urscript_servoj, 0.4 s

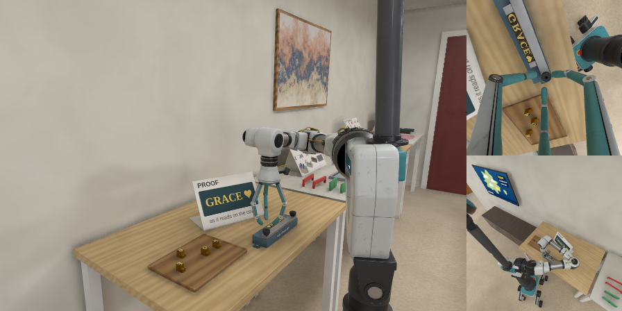R joints 71 73 -62 138 -91 99 136, 309 -238 93, 1 0 -100, -29 96 0, 38, tips 0 -25 199, 22 13 199, -22 13 200. Torso joints 306. Base. Camera 160 769 544, 26 -94 -21, -96 -26 0
servoj([1.2411, 1.2735, -1.0864, 2.4046, -1.5847, 1.7236, 2.3782])
rq_move(200)
set_thumb([0.000, -0.025, 0.199])
set_index([0.022, 0.013, 0.199])
set_middle([-0.022, 0.013, 0.200])
set_torso([0.306])
set_base([0.000, 0.000, 0.0000])

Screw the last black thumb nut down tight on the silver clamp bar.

servoj([1.3166, 1.3559, -1.0056, 2.3871, -1.4580, 1.7882, 1.6354])
set_index([0.022, 0.012, 0.199])
set_middle([-0.021, 0.013, 0.200])
set_base([0.000, 0.000, 0.0001])
